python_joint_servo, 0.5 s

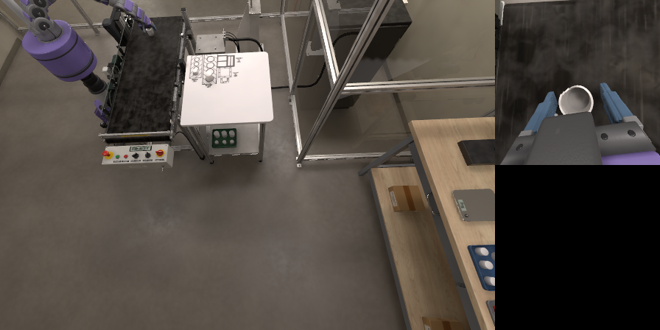R joints -9 27 26 10 24 21 -116, 654 -139 35, 23 44 -87, 88 -47 0, 78. Torso joints 189. Base. Camera 218 -1982 1223, 21 29 -93, 76 -65 -4
arm.servo_j([-0.157, 0.464, 0.447, 0.182, 0.414, 0.373, -2.021])
arm.gripper.move(0.078)
torso.move(0.189)
base.move(0.000, 0.000, 0.000)

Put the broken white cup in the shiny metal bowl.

arm.servo_j([-0.157, 0.463, 0.450, 0.184, 0.418, 0.372, -2.031])
arm.gripper.move(0.066)
